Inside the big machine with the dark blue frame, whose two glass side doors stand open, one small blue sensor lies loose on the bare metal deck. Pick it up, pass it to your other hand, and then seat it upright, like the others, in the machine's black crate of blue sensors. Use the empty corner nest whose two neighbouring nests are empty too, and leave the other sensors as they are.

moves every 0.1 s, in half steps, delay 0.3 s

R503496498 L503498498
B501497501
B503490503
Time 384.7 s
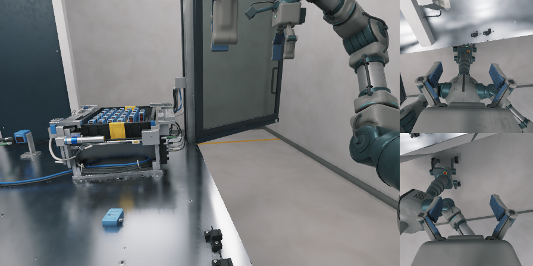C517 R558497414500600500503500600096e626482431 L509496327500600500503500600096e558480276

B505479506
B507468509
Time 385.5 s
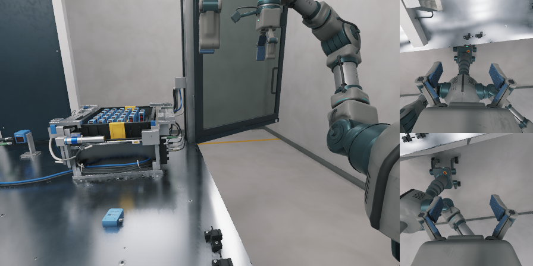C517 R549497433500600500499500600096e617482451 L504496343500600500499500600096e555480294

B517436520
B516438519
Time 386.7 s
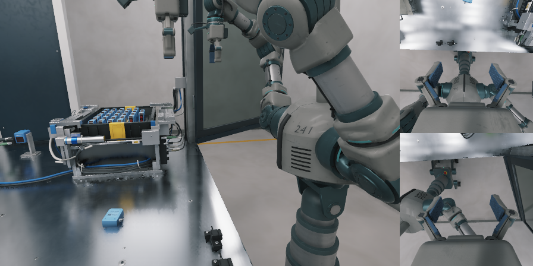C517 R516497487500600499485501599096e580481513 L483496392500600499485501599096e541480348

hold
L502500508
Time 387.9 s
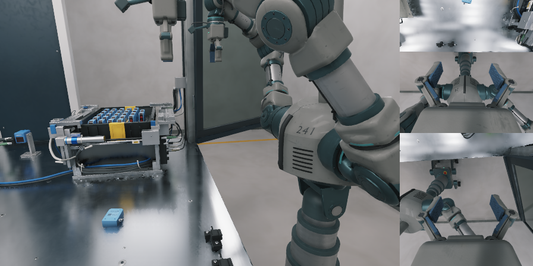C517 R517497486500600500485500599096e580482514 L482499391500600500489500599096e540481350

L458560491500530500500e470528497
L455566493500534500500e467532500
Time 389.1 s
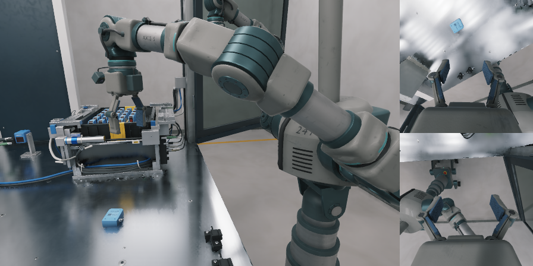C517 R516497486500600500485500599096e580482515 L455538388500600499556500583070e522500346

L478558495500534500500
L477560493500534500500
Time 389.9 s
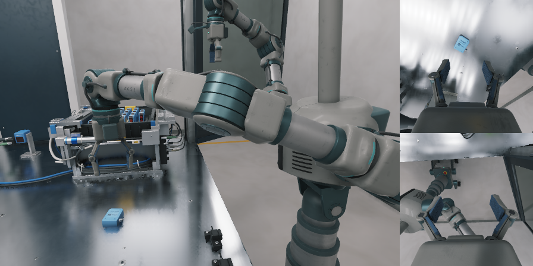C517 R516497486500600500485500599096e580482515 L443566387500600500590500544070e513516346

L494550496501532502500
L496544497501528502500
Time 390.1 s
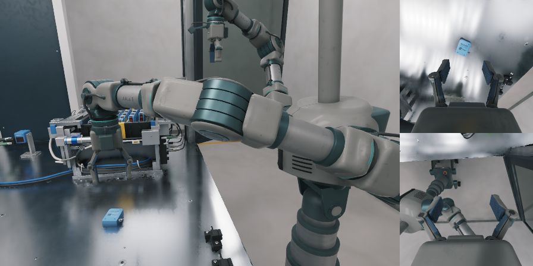C517 R517497486500600500485500599096e580482515 L442573387500600500595500531070e512519346

L498536496501522502500
L500528496500518500500
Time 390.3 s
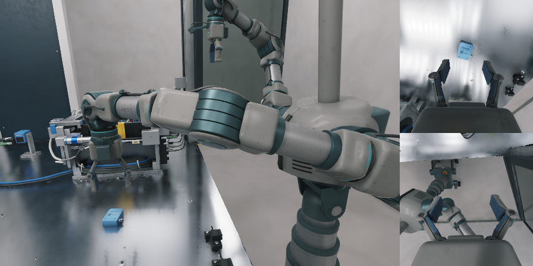C517 R516497486500600500485500599096e580482515 L441579386500600500598500519070e511523346

L501518497500514500500
L502514499500510500500
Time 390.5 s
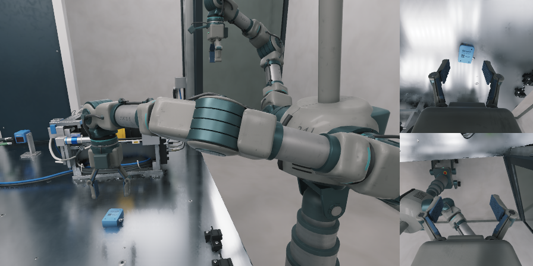C517 R516497486500600500485500599096e580482515 L440584387500600500600500509070e510526345

L503506501501506502500
hold
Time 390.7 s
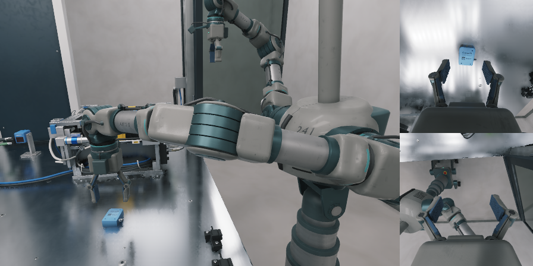C517 R516497486500600500485500599096e580482515 L440587386500600500600500503070e509528345

hold
hold
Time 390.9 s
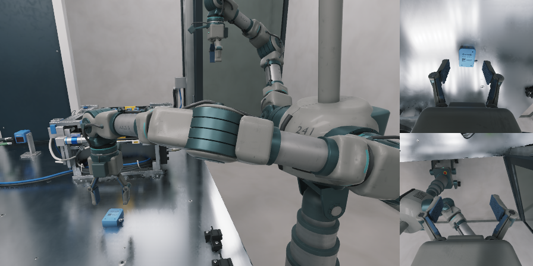C517 R516497486500600500485500599096e580482515 L440589386500600500600500499070e509529345

hold
hold
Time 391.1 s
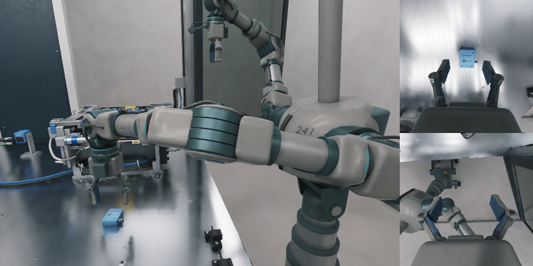C517 R516497486500600500485500599096e580482515 L440588387499600500600501499070e509529344

L505496496
L507494497
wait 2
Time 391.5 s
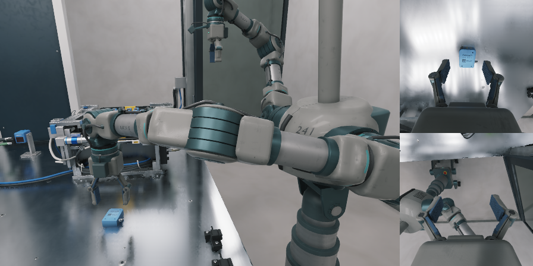C517 R516497486500600500485500599096e580482515 L440588387499600500600501499070e509529344

hold
L504506498500500500490
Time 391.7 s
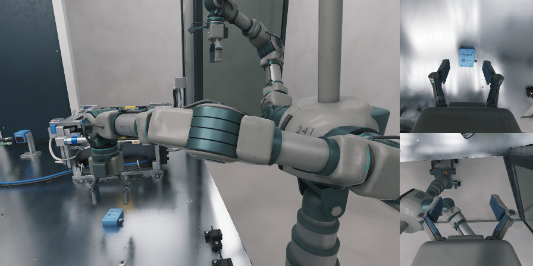C517 R516497486500600500485500599096e580482515 L440588386499600500600501499070e509529344

L504516498
L502524499
L500528500
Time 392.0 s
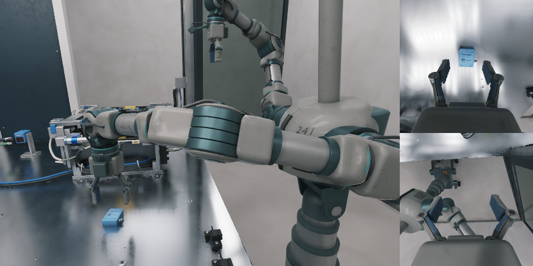C517 R516497486500600500485500599096e580482515 L440588386499600500600501499070e509529344

L500532500500502500500e493520519
L502532499
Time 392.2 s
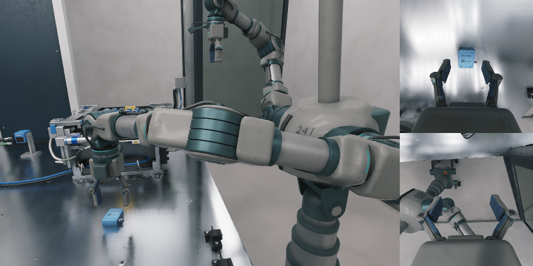C517 R516497486500600500485500599096e580482515 L440590386500600500600500499061e509530344

L504524498500500500500
L506520499
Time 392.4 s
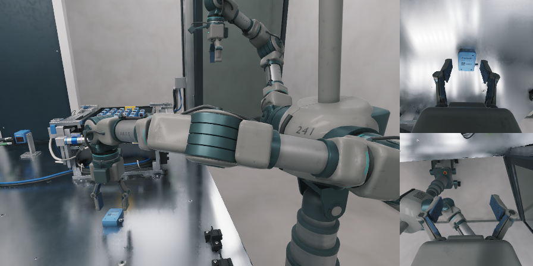C517 R516497486500600500485500599096e580482515 L440593387500600500600500499060e508532344

L505510497
hold
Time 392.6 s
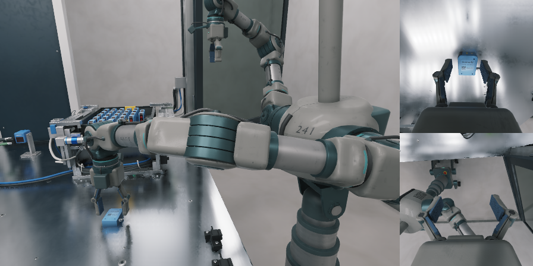C517 R516497486500600500485500599096e580481515 L439597387500600500600500498060e508533345

hold
L504496498500500500460
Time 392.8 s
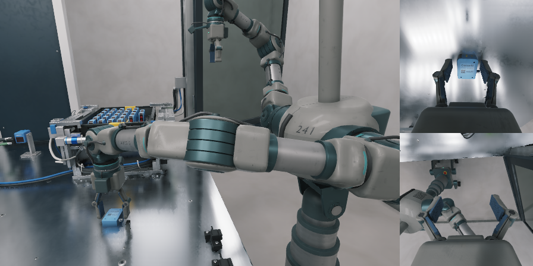C517 R516497486500600500485500599096e580481515 L440600387500600500600500499060e508534345

L504496498500500500460
L504496498500500500460
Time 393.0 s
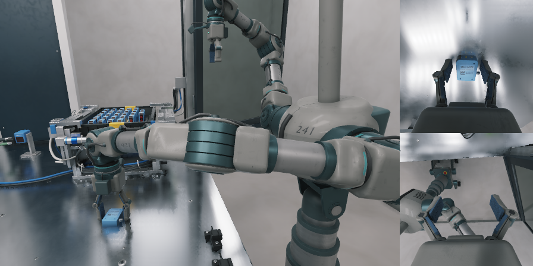C517 R516497486500600500485500599096e580481515 L440600387500600500600500499060e508534344

L504496498500500500460
L504496498500500500490
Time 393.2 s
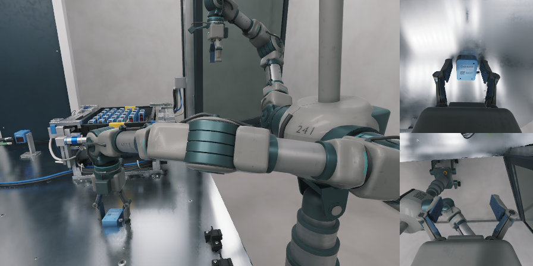C517 R517497486500600500485500599096e580481515 L440600387500600500600500499057e508534344

L504496498500500500490
L502496499501500502490
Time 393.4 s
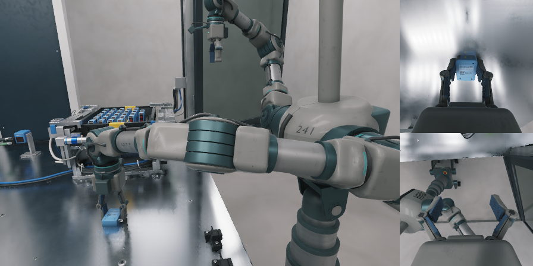C517 R516497486500600500485500599096e580481515 L440600387500600500600500499041e508534344

hold
hold
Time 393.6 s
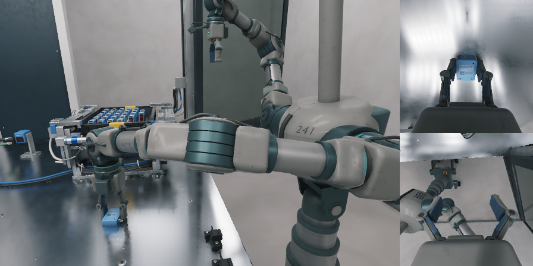C517 R516497486500600500485500599096e580481515 L440600387500600500600500499040e508534345

hold
hold
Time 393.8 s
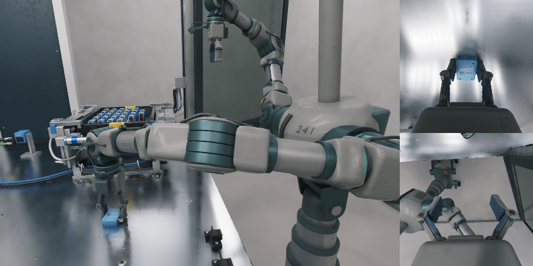C517 R516497486500600500485500599096e580481515 L440600387500600500600500499040e508534344

R492502488497500499500e478506504 L505490497
R483508477e460510510 L505482497
R469514468495498498500e446512512 L504474500
R461516459491498500500e445506506 L507466501502500499500
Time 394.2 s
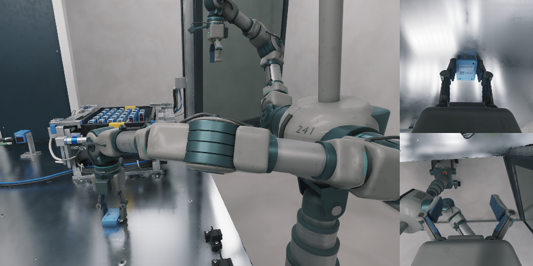C517 R516497486500600500485500599096e580481515 L440600387500600500600500499040e508534344

R452522450488498499500e438504501 L508458503511498499500
R448524441486498498500e432506497 L509450505521494501500
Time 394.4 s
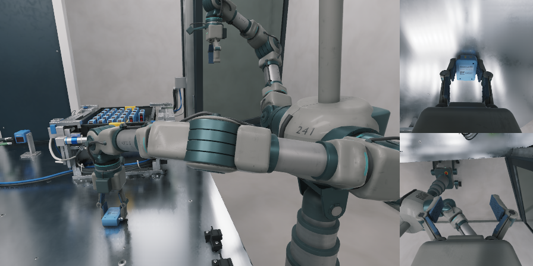C517 R514498484501600499485501599096e577482516 L440599387500600500600500499040e508533344

R448530436483496497500 L512448507526492503500
R450532437484496499500e439508493 L516448510526494503500
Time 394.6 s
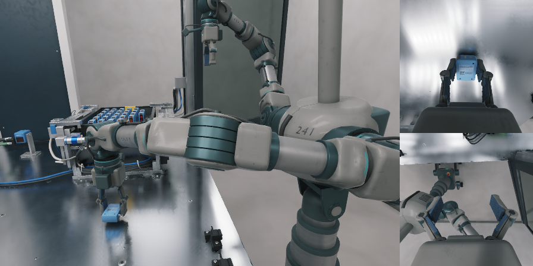C517 R510500480501600496484504599096e571483516 L440596387500600500600500499040e508532343

R451530439484498499500e437512494 L518446516526494503500
R451530444483498497460e438512490 L521448521526492503500
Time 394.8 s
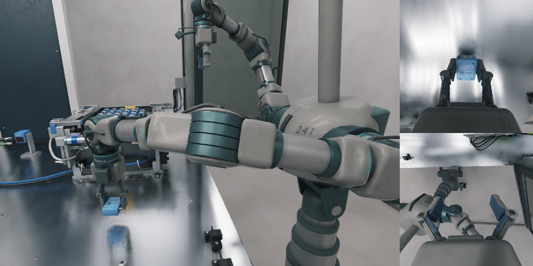C517 R504503474502600491483509598096e564483516 L441591388499600508600501501040e509529340

R453530447483498497460e437518492 L525450524528492502500
R455530448484496499460e439520493 L527450525528494502500
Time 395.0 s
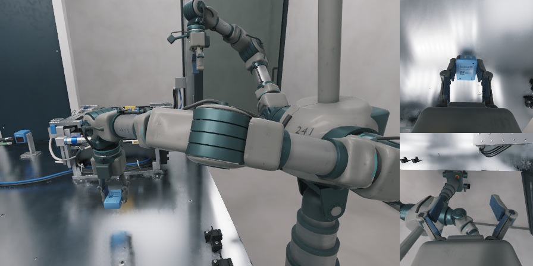C517 R498507467504599486482515597096e559484515 L442585389497599517600502503040e510527334

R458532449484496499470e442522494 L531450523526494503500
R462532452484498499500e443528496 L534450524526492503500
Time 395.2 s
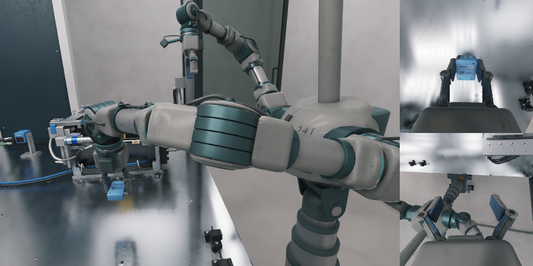C517 R492510461506598480482520596093e552485514 L444580391495596526600503507040e512525329

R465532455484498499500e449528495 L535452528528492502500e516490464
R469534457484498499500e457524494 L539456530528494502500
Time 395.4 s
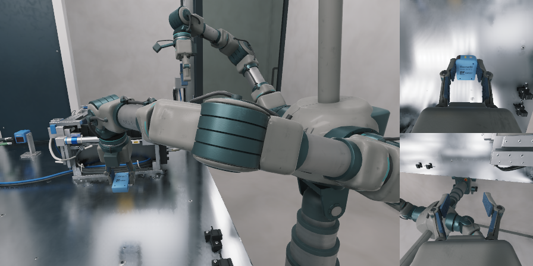C517 R487514456507597475481526595060e546487513 L447575394494593535600503509040e513523324

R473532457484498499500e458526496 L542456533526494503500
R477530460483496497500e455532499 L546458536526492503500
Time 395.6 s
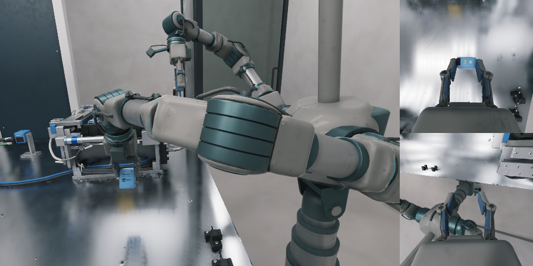C517 R483518451508595470480531593050e540489513 L450570397491590544599504513040e515522320

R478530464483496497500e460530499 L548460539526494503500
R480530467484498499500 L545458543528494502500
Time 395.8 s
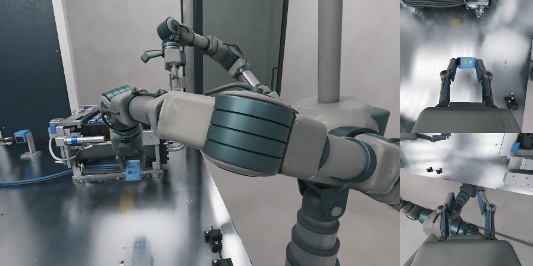C517 R479522446510593465479536591050e536492512 L454565401489585552599503516040e517520315

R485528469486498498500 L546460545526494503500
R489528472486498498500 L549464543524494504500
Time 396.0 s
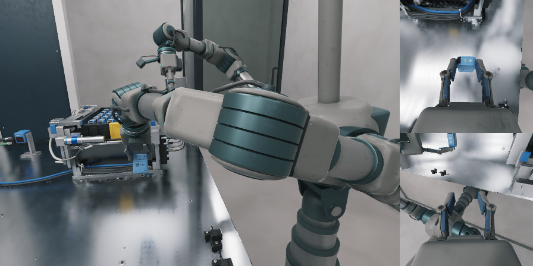C517 R476525442511591460479542588050e532495512 L458561405486579559598503519041e519519312

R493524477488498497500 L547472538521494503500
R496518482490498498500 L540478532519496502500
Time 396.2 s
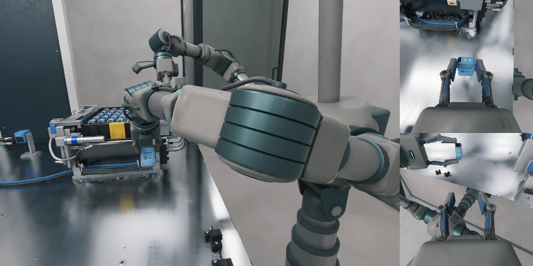C517 R474529439513588454478547585050e529497512 L463557409484573567598502522040e521518309

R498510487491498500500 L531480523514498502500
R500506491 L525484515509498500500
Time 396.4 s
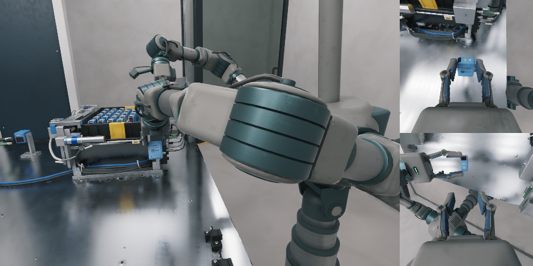C517 R472532436514586450478552583050e527499512 L468553414481566572597502525040e522517308

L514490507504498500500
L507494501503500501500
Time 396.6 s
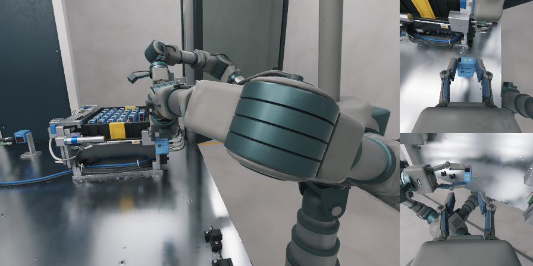C517 R471535434515583447478555581050e525501512 L472551418479561576596501526040e523516307

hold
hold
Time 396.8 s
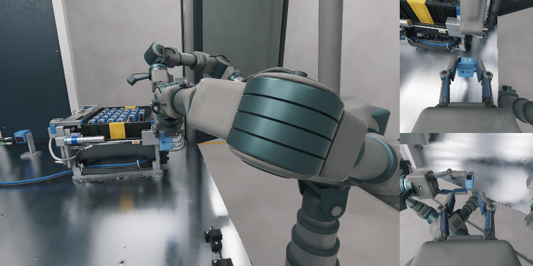C517 R471536433516582445477557579050e525502512 L475550420478558578596500527040e524515306

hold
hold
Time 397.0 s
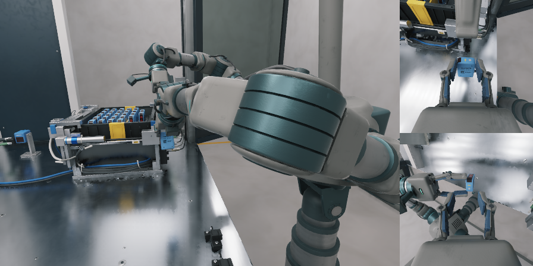C517 R471536433516582445477557579050e525502512 L475549421478558579596500527040e524515306

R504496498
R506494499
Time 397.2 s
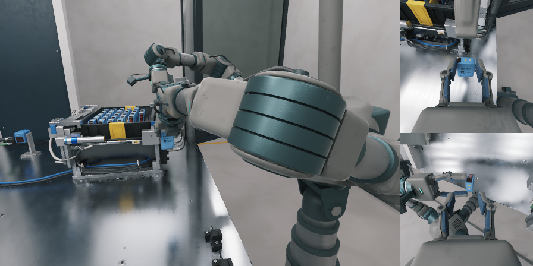C517 R471536433516582445477557579050e525502512 L475549420478557579596500527040e524515306

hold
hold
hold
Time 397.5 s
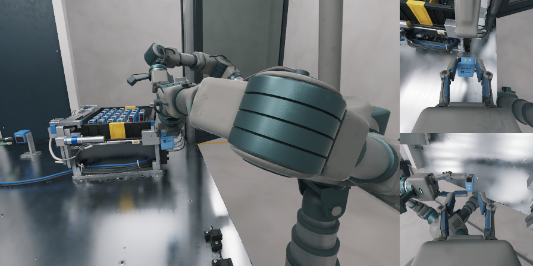C517 R471536433516582445477557579050e525502512 L475549420478557579596500527040e524515306

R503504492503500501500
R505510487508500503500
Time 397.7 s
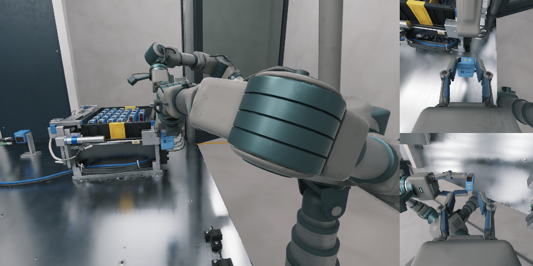C517 R471535433516582445477557579050e525502513 L475549420478557579596500527040e524515306

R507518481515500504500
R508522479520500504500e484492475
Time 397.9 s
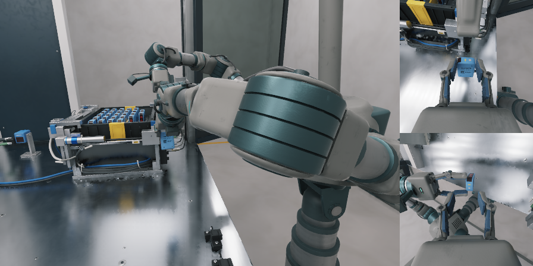C517 R471535433515582445477557579050e525502513 L475549420478557579596500527040e524515306

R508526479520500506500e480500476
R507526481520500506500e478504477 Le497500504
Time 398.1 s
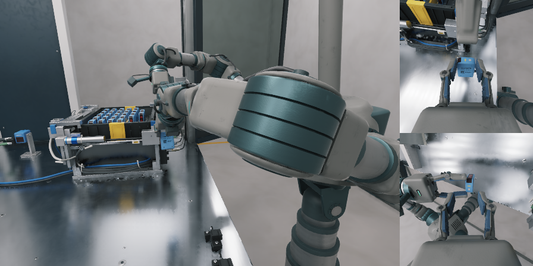C517 R472537432515585449477553581050e525501512 L475549421478557579596500527040e524515306

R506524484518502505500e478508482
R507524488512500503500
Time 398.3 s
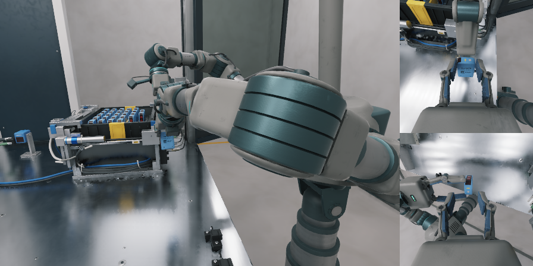C517 R472540429513588455476547585050e523500509 L475549420478557579596500527040e524515306

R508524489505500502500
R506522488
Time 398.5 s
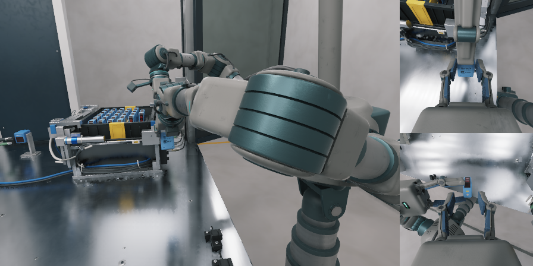C517 R472543427511592462475540588050e522500507 L475549420478557579596500527040e524515306

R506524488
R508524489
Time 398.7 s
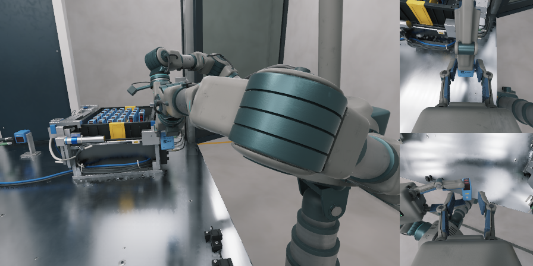C517 R473546426511593466475536590050e520500506 L475549420478557579596500527040e524514306

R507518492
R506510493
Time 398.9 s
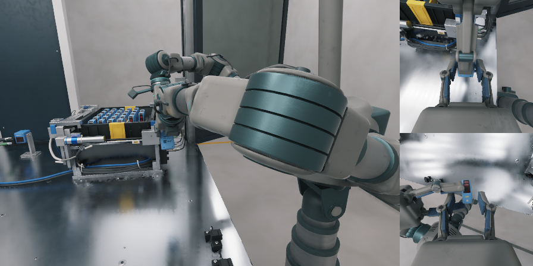C517 R473549425510593466475536590050e520501505 L475549420478557579596500527040e524514306

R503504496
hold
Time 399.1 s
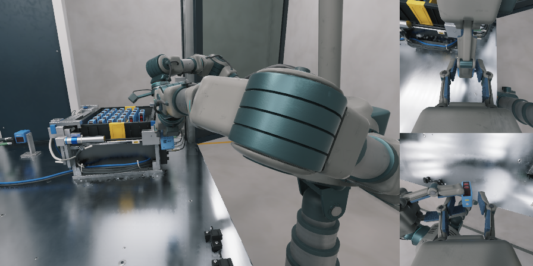C517 R474552424511593466475536590050e519501505 L475549420478557579596500527040e524514306

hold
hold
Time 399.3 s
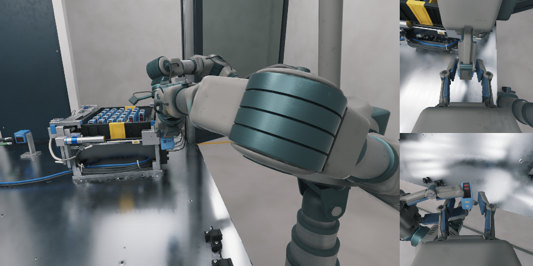C517 R474553424510593465475536590050e519502505 L475549420478557579596500527040e524514306

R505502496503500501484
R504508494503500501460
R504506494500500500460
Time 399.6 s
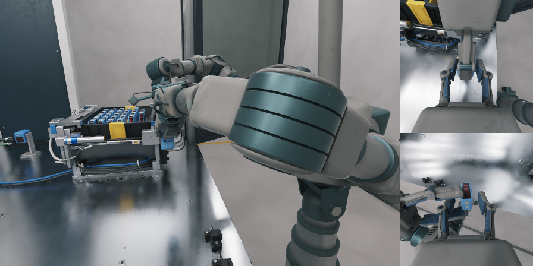C517 R474554424510593465475536590050e519502505 L475549420478557579596500527040e524514306

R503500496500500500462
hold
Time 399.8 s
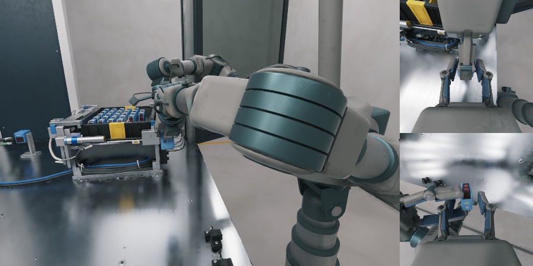C517 R474554424510594466475535590045e519502505 L475549421478557579596500527040e524514306

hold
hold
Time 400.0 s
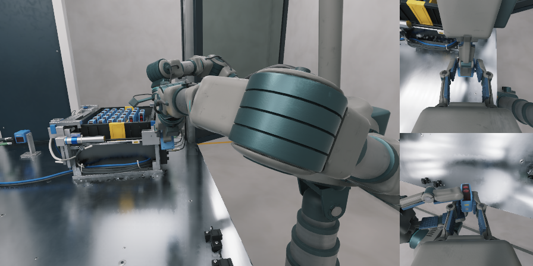C517 R474555423510593466475536590021e518502505 L475549420478558579596500527040e524514306

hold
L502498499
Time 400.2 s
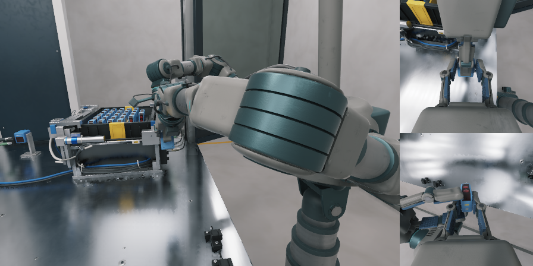C517 R474555423510594466475535590021e518502505 L475549420478557579596500527040e524514306

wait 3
L502498499500500500529
hold
hold
L504496498
